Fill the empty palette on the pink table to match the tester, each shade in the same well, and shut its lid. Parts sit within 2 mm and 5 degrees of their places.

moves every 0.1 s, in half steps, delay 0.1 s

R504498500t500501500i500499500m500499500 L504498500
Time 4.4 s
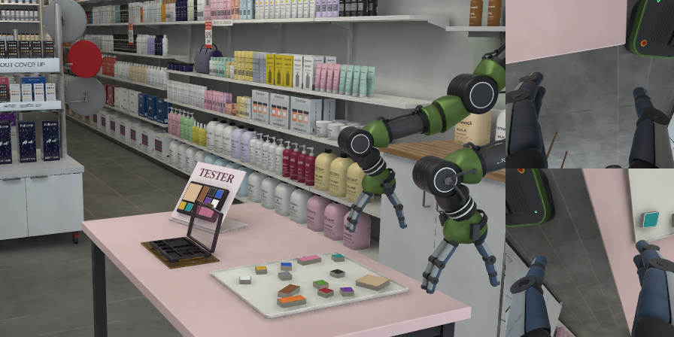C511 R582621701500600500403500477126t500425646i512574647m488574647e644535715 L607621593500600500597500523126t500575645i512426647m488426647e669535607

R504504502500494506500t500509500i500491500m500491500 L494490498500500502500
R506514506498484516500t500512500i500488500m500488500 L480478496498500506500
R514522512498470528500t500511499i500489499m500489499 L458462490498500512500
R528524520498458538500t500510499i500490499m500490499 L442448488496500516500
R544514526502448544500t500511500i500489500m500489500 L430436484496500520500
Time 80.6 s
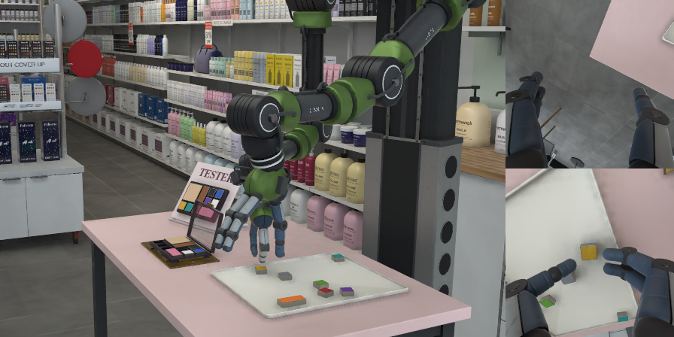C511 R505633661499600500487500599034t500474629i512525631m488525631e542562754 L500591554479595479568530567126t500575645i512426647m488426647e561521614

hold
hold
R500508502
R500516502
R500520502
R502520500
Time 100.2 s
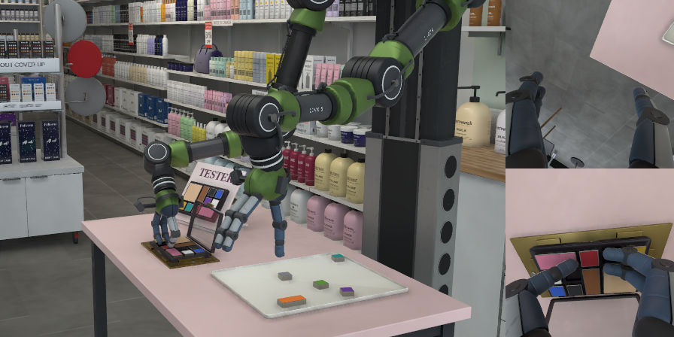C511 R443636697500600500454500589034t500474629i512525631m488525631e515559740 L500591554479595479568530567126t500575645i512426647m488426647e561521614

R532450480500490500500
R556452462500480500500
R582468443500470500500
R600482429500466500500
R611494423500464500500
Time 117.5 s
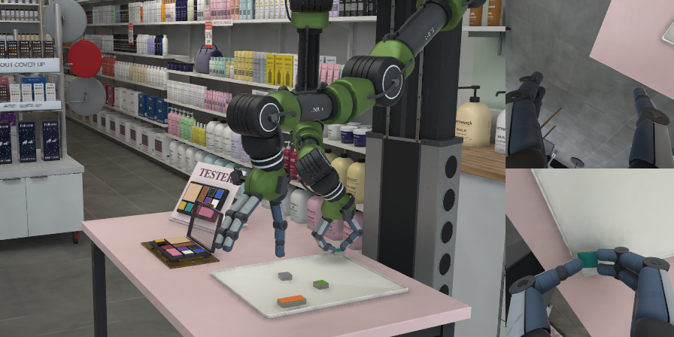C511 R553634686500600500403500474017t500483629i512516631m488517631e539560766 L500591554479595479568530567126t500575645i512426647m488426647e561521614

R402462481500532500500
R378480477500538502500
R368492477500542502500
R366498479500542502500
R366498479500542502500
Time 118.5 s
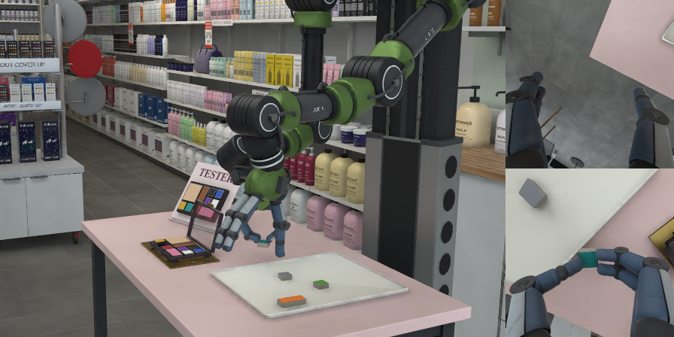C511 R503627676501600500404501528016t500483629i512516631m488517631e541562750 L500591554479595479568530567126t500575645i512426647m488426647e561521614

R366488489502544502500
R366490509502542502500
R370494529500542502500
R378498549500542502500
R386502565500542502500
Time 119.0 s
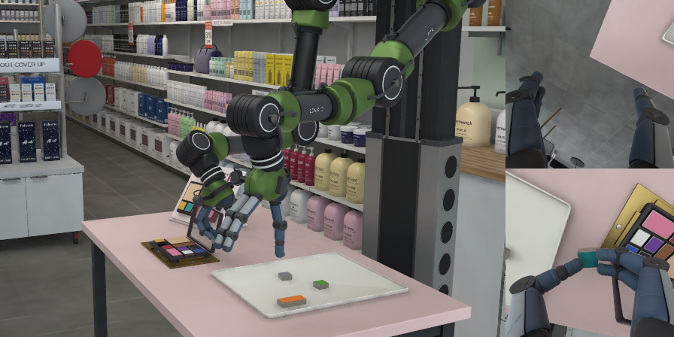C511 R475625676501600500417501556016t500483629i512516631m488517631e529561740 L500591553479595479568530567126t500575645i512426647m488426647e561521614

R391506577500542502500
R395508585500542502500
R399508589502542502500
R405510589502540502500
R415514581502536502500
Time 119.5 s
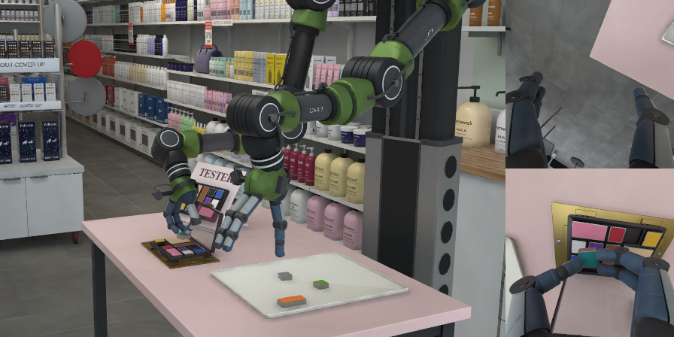C511 R452626693501600500438501579017t500483629i512517631m488517631e521560740 L500591554479595479568530567126t500575645i512426647m488426647e561521615

R430520568500532502500
R450526550500524502500
R470530530
R488524514
R498514504
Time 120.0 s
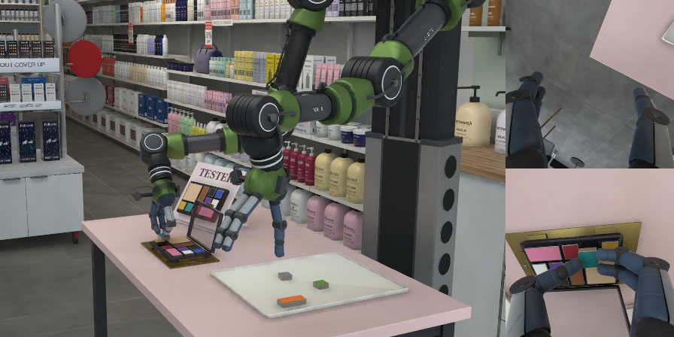C511 R440632705500600499454501589017t500483629i512517631m488517631e514559741 L500591554479595479568530567126t500575645i512426647m488426647e561521614

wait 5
R502498500
hold
hold
R502502500
R502508500
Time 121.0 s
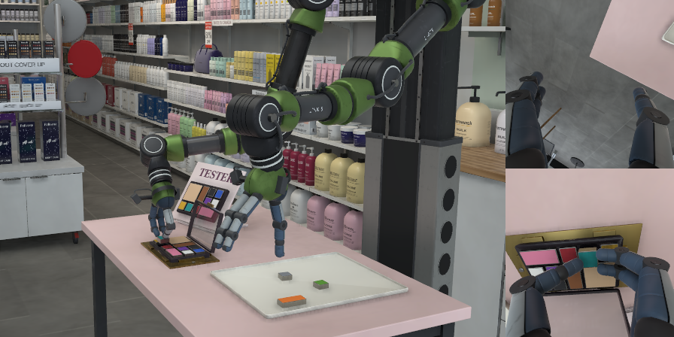C511 R439633705500600500454500589017t500483629i512517631m488517631e514558741 L500591554479595479568530567126t500575645i512426647m488426647e561521614

R502510500
R504512502
R504510502500502500500
R504510502
hold
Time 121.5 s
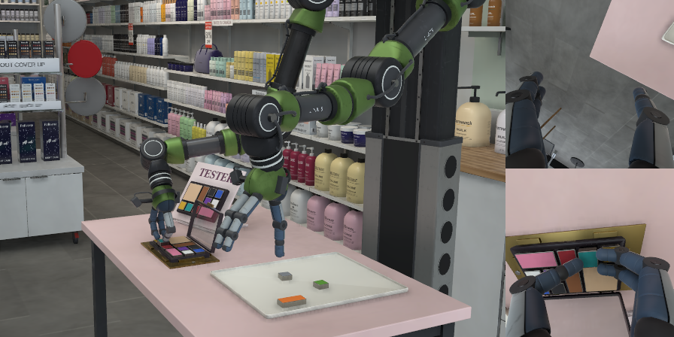C511 R440635705500600500454500589017t500483629i512517631m488517631e513558741 L500591554479595479568530567126t500575645i512426647m488426647e561521614

R502504500
hold
Rm500497499
hold
hold
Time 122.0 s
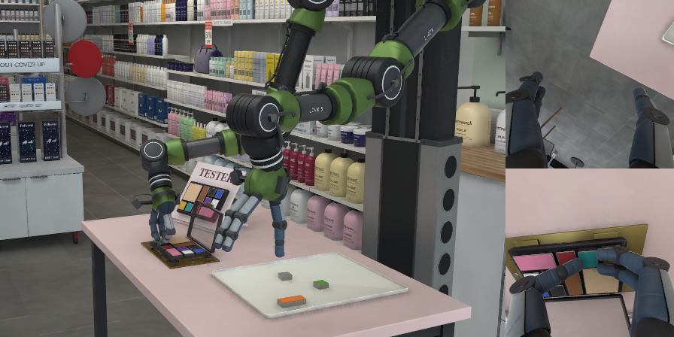C511 R439636705500600500455500589017t500483629i512517631m488517631e513558741 L500591554479595479568530567126t500575645i512426647m488426647e561521615

Rt500503499i500497499m500498500
Rt500499500i500499500m500499500
Rt500498500i500502500m500502500
Rt500497500i500503500m500503500
Rt500496500i500505500m500505500
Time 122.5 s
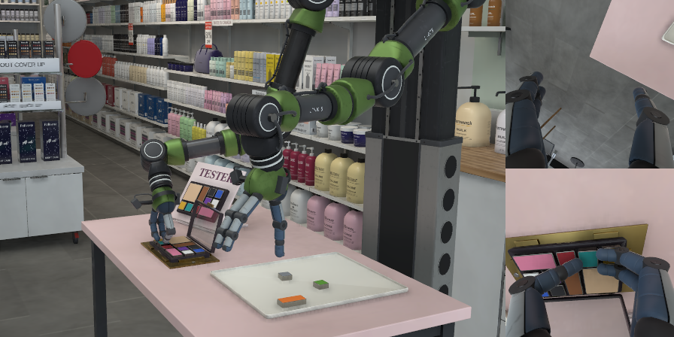C511 R439636705500600500455500589018t500482629i512517631m488518631e513558741 L500591554479595479568530567126t500575645i512426647m488426647e561521614

Rt500493500i500507499m500507499
hold
Ri500504500
hold
hold
R504488502
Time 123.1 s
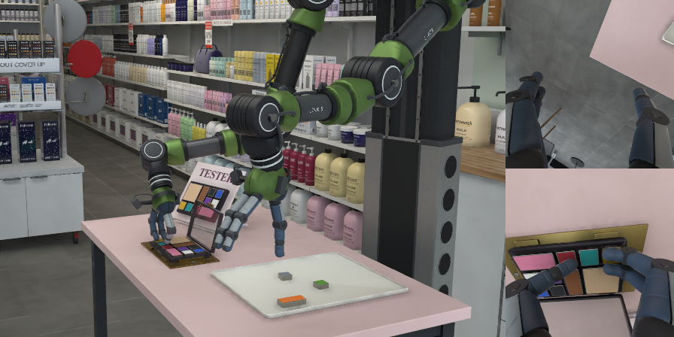C511 R440636705500600500455500589033t500474629i512525631m488525630e513558741 L500591554479595479568530567126t500575645i512426647m488426647e561521614

R504466502
R512438502
R522412504
R540398508
R560396514
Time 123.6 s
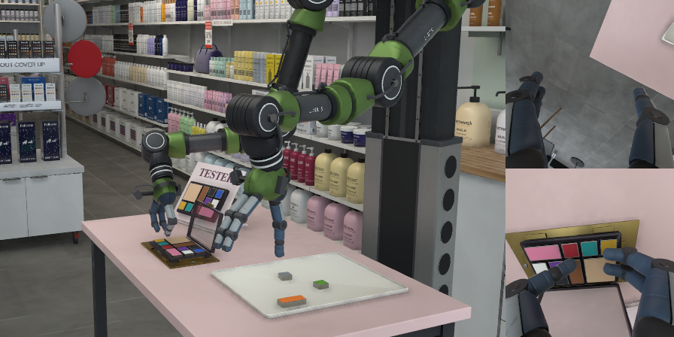C511 R441628705500600500455500589034t500474629i512525631m488525630e516559742 L500591554479595479568530567126t500575645i512426647m488426647e561521614

R578404525
R594418535
R604434545500502500500
R612450553498504504500
R612472551
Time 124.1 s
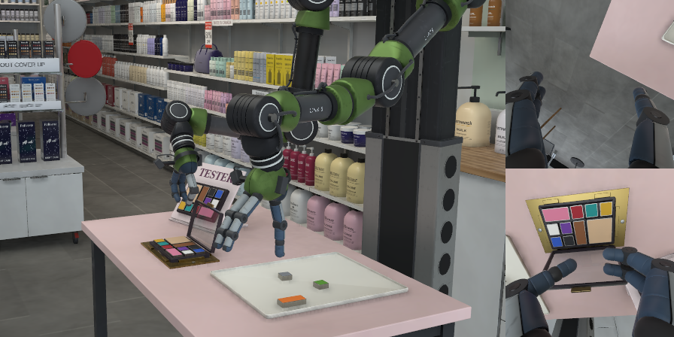C511 R456609710499600499455500589034t500474629i512525631m488525630e533562746 L500591554479595479568530567126t500575645i512426647m488426647e561521614

R608498545500500500500
R594530529502498496500
R576560511504496494500
R552574496
R532568490
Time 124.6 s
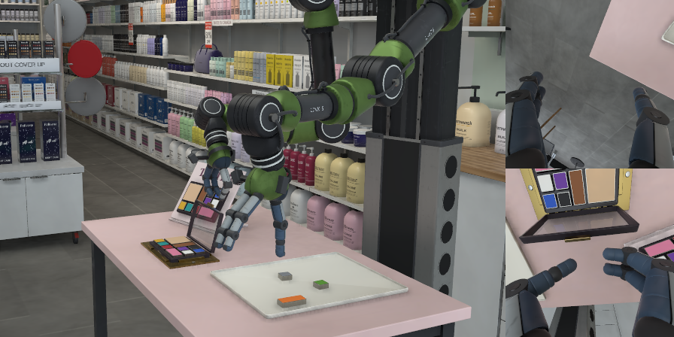C511 R477610718499600499455500589034t500474629i512525631m488525630e554561751 L500591554479595479568530567126t500575645i512426647m488426647e561521614

R516548492
R508526496
hold
hold
hold
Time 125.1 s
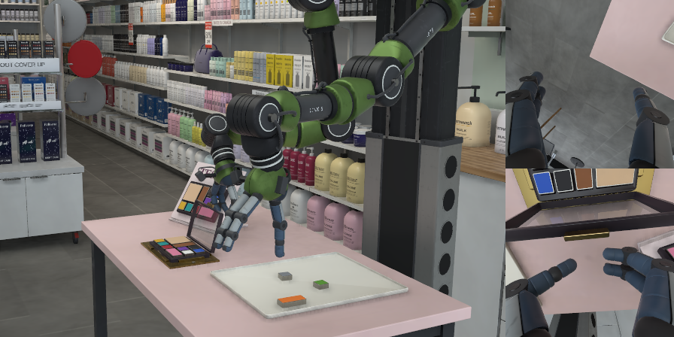C511 R481620716500600500455500589034t500474629i512525631m488525630e557560752 L500591554479595479568530567126t500575645i512426647m488426647e561521614

hold
R486496494
R472494486
R456484478
R446478474
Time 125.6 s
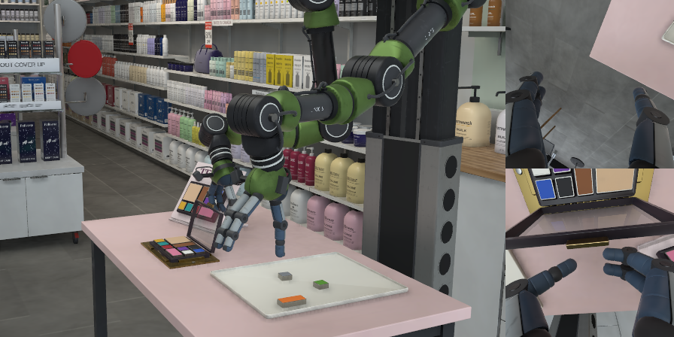C511 R478620715500600500455500589034t500474629i512525631m488525630e555560752 L500591554479595479568530567126t500575645i512426647m488426647e561521614

R438474470
R432480468
R428490466
R428500466
R430510466
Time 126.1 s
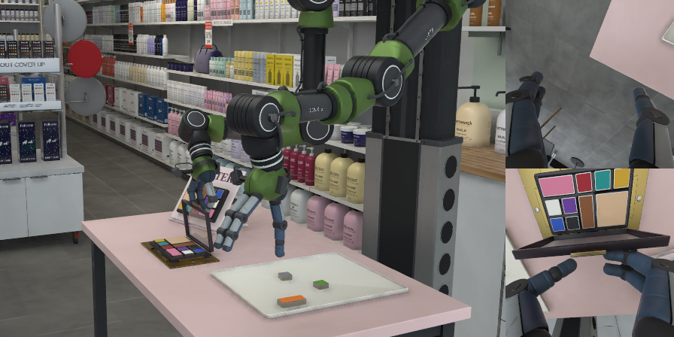C511 R465616708500600500455500589034t500474629i512525631m488525630e542562748 L500591554479595479568530567126t500575645i512426647m488426647e561521614

R432520466
R436532470
R440542472
R448550476
R456552478
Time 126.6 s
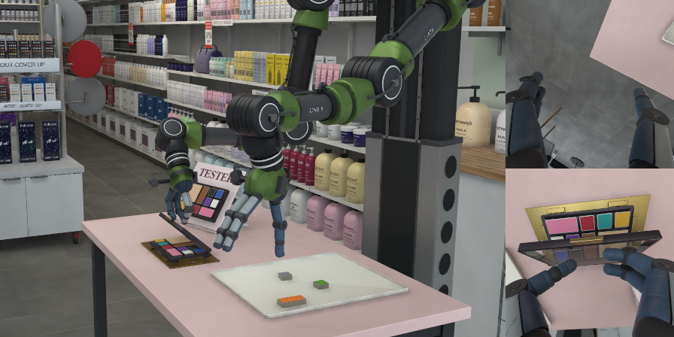C511 R450622701500600500455500589034t500474629i512525631m488525630e526561744 L500591554479595479568530567126t500575645i512426647m488426647e561521614

R466550482
R476544488
R486536492
R492530494
R494522496
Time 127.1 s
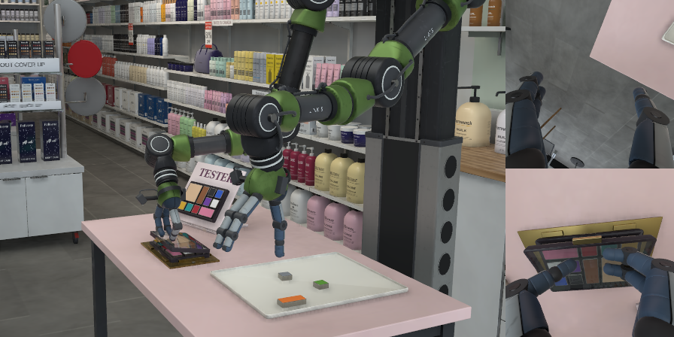C511 R444632698500600500455500589034t500474629i512525631m488525630e517559740 L500591554479595479568530567126t500575645i512426647m488426647e561521615

R496518498
R498512500
R500510500
R502506500
hold
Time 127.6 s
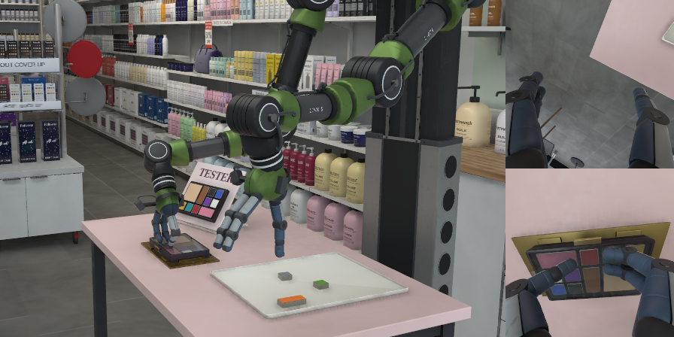C511 R443636697500600500455500589033t500474629i512525631m488525630e515559740 L500591554479595479568530567126t500575645i512426647m488426647e561521615

Rt500499501
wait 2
R504472502t500489503i500508501m500508502
R508440504t500477515i500517513m500517514
R520402512t500474516i500524515m500524516
R536384520500498500500t500478510i500524511m500524511
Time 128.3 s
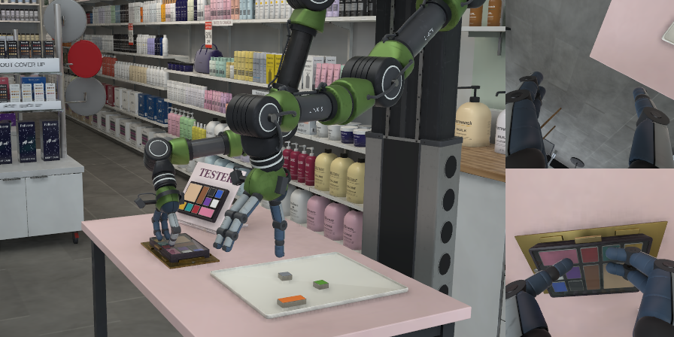C511 R443632697500600500455500589052t500464635i512533635m488533635e516559740 L500591554479595479568530567126t500575645i512426647m488426647e561521614

R558384530t500481504i500525504m500525504
R572398536t500478501i500524501m500524501
R574426536
R560450532
R538472520
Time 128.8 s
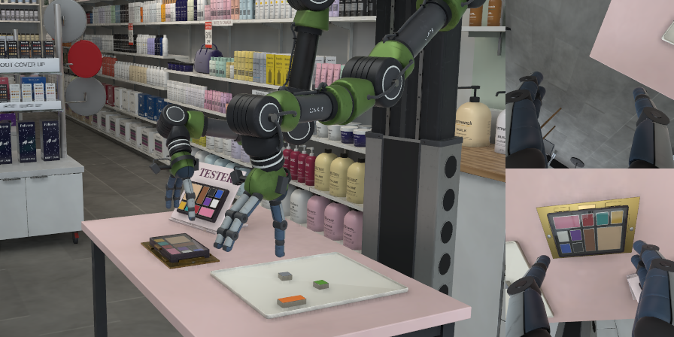C511 R454611703499600500454500589126t500428646i512572647m488572647e529561745 L500591554479595479568530567126t500575645i512426647m488426647e561521614

Rt500499500
R506496504
hold
hold
hold
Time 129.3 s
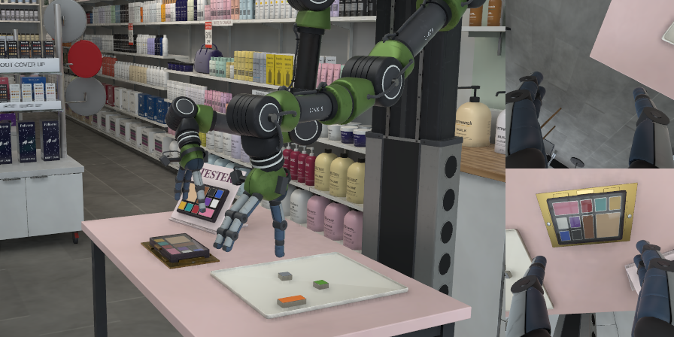C511 R458608705500600500454500589126t500425646i512574646m488574647e533562746 L500591554479595479568530567126t500575645i512426647m488426647e561521614

hold
hold
hold
hold
hold
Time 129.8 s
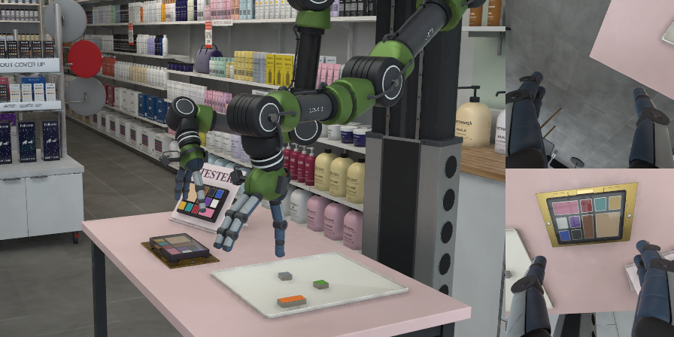C511 R458608705500600500454500589126t500425646i512574646m488574647e533562746 L500591554479595479568530567126t500575645i512426647m488426647e561521614

hold
hold
hold
hold
hold
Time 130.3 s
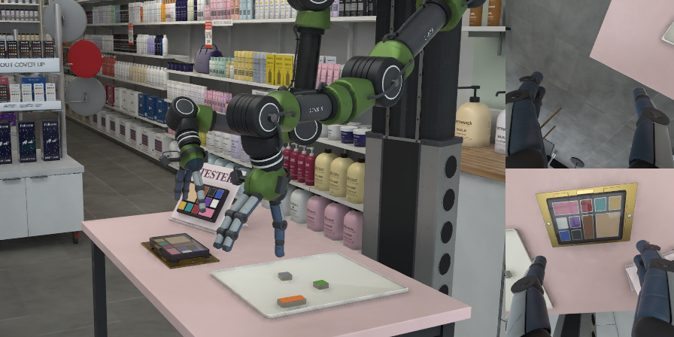C511 R458608705500600500454500589126t500425646i512574646m488574647e533562746 L500591554479595479568530567126t500575645i512426647m488426647e561521614

done
